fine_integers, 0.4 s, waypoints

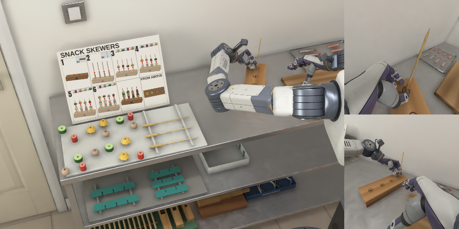R 467 117 153, -1 48 -88, 95 28 14, 96, tips 15 -12 123, 21 106 124, 4 106 125, -13 107 122, -28 104 102. L 669 251 66, -11 -71 -70, -99 17 -1, 11, tips 15 -28 124, 16 -66 125, 6 -42 73, -10 -40 66, -22 -40 59. Base. Camera -885 645 1261, 72 -1 -69, -2 -100 -1
46749,11676,15250,-16256,-22546,-5666,9600,1496,-1197,12308,2111,10566,12424,396,10619,12530,-1254,10669,12162,-2814,10436,10223,66865,25067,6554,15812,-18799,6823,1112,1522,-2802,12408,1557,-6580,12533,641,-4248,7280,-984,-4027,6586,-2162,-3979,5861,0,0,0

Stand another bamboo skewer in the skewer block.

46733,11670,15281,-16253,-22548,-5669,9600,1493,-1192,12310,2112,10562,12425,393,10616,12531,-1256,10666,12164,-2815,10434,10224,66432,30797,8748,15975,-18948,6613,1106,1511,-2781,12410,1551,-6541,12529,640,-4319,7419,-990,-4029,6512,-2065,-3868,6001,-8,22,0
